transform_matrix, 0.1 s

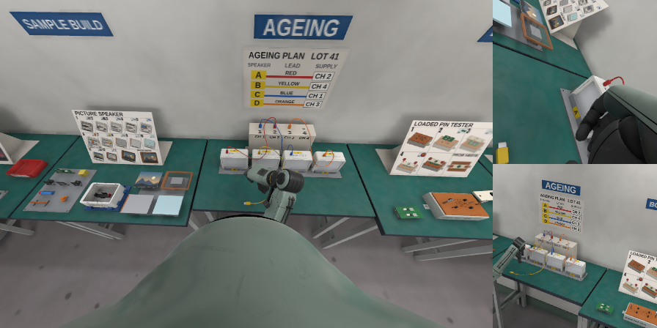R 471 -54 885, 14 -3 -99, 70 71 8, 17, tips 22 31 128, 23 82 130, 8 52 90, -14 48 80. Base. Camera 103 -1 1575, 58 -1 -82, -2 -100 0
matrix: -0.697 0.703 0.140 0.471 0.707 0.707 -0.028 -0.054 -0.119 0.079 -0.990 0.885; gripper: 0.017; thumb: 0.022 0.031 0.128; index: 0.023 0.082 0.130; middle: 0.008 0.052 0.090; ring: -0.014 0.048 0.080
base: 0.000 0.000 0.000

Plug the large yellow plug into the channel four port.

matrix: -0.585 0.811 -0.023 0.439 0.802 0.582 0.131 -0.047 0.120 0.058 -0.991 0.864; middle: 0.008 0.052 0.089
